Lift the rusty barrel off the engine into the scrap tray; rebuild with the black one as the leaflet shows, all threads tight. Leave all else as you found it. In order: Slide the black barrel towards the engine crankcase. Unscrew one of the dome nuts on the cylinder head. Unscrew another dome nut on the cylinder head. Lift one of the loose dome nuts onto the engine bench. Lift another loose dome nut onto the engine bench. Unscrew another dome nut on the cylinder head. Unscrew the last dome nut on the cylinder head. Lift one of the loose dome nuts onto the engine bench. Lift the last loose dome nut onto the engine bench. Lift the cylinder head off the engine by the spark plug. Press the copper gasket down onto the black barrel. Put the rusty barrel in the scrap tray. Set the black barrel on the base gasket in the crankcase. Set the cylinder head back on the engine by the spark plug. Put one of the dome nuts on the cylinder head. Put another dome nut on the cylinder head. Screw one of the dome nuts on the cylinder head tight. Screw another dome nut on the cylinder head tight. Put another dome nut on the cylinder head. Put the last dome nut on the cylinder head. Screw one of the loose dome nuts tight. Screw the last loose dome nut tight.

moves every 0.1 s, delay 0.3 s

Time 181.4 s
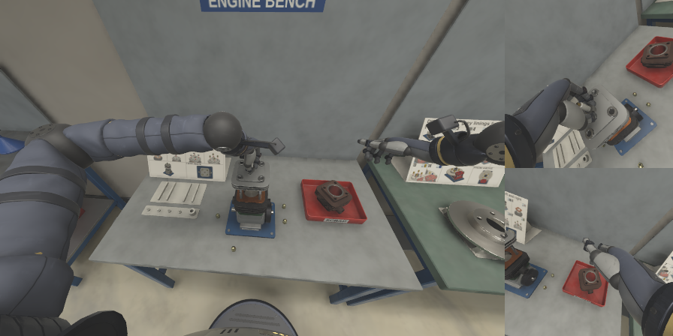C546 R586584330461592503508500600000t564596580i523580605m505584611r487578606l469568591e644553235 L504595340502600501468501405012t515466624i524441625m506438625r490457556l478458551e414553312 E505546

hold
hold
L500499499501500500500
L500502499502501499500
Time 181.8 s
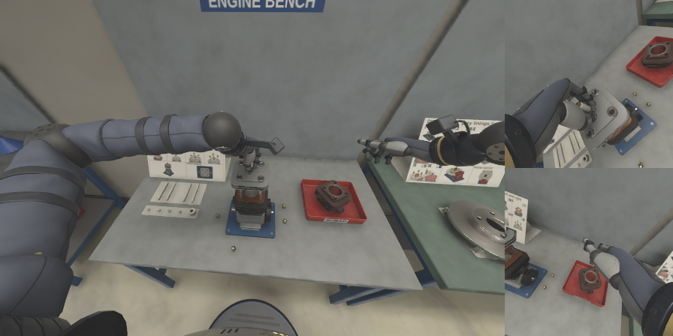C546 R586584330461592503508500600000t564596580i523580605m505584611r487578606l469568591e644553235 L504594340502600501468501405012t515466624i524441625m506438625r490457556l478458551e414553312 E505546

L500504500502502499500
L500504500502502499500
L500503500
L500503499
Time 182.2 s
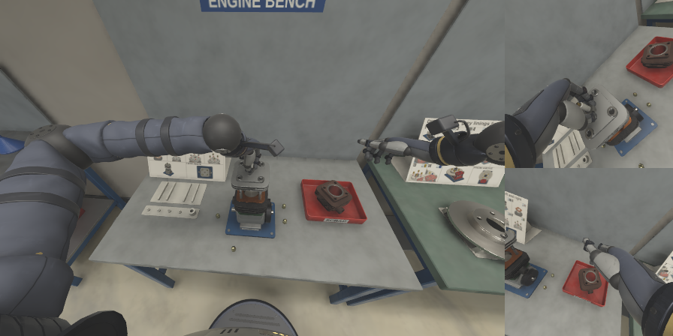C546 R586584330461592503508500600000t564596580i523580605m505584611r487578606l469568591e644553235 L504596340503600502467503406012t515466624i524441625m506438625r490457556l478458551e413554312 E505546

L500504499
L500503499
L499502499
hold
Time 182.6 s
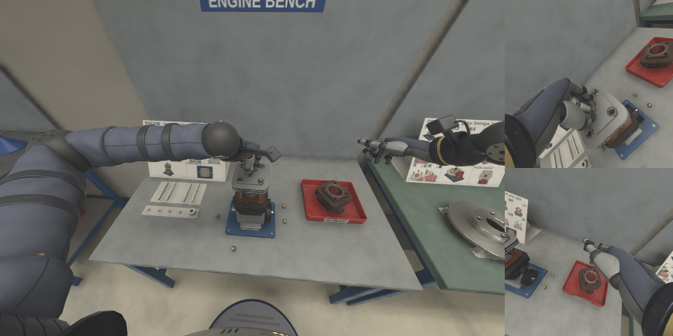C546 R586584330461592503508500600000t564596580i523580605m505584611r487578606l469568591e644553235 L504599341504600503466504406012t515466624i524441625m506438625r490457556l478458551e413556312 E505546

hold
hold
L500504499t503474489m500516492
L500512500
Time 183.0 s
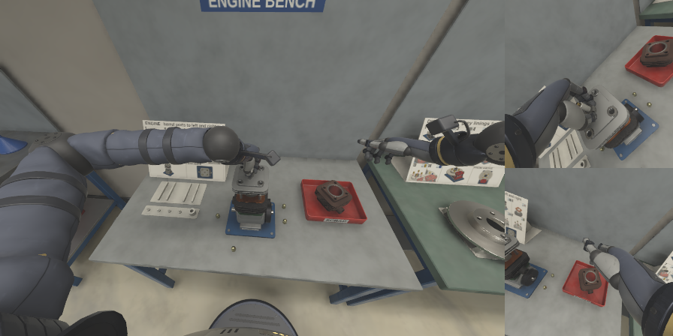C546 R586584330461592503508500600000t564596580i523580605m505584611r487578606l469568591e644553235 L504601341504600503466504406012t515466624i524441625m506438625r490457556l478458551e413557312 E505546

L500515500
L500512500
L500510499e498505499
L500508499e498504499
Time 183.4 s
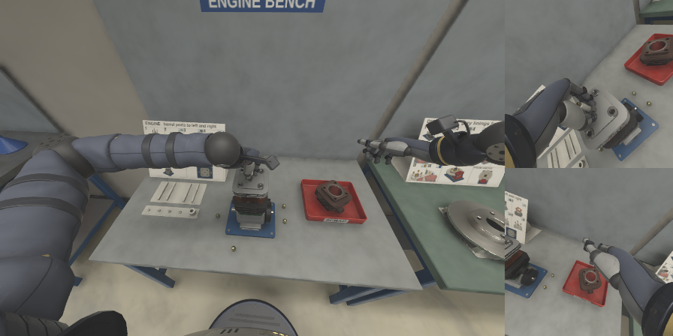C546 R586584330461592503508500600000t564596580i523580605m505584611r487578606l469568591e644553235 L504605341504600503466504406012t516467624i525441625m507438625r490457556l478458551e412559312 E505546

L500507499e501503500
L500504500e499502500
L500499500501505500500e496499498
L499499500501509500500
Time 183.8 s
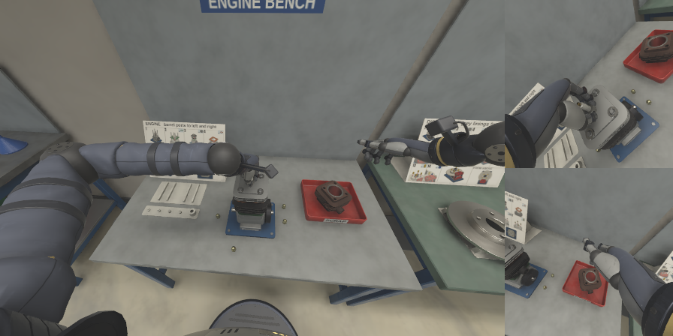C546 R586585330462592503508500600000t564596580i523580605m505584611r487578606l469568591e644553235 L504611341504600503466504406012t516467624i525441625m507438625r490457556l478458551e412563311 E505546

L499499500500511500500
L500499500500511500500
L500498499500507500500
L500498499t498473489i497511496m498513493
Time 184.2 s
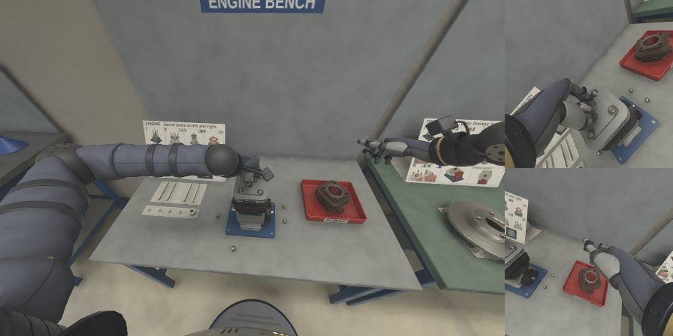C546 R586585330461592503508500600000t564596580i523580605m505584611r487578606l469568591e644553235 L504612341504600504458505410012t517467624i525441625m507439625r490457556l478458551e411563311 E505546

hold
hold
L500501500t499479492i498509497m500511495
Lt500493498i500503499m501504498
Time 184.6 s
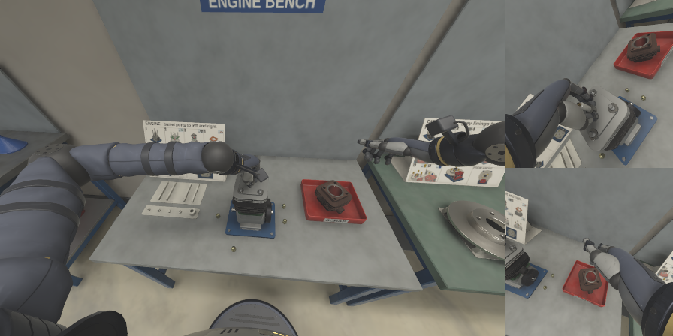C546 R586585330461592503508500600000t564596580i523580605m505584611r487578606l469568591e644553235 L504612341504600503450505413012t518467624i524441625m506439624r490457556l478458551e409563309 E505546

L500500500t501501500i500499500m501499500
L500500500t500502500i500498500m500498500
Lt500503500i500497500m500497500
L500498500t500503500i500496500m500496500
L499486500t499512499i500489500m500488500r500501502l501502502e500489501
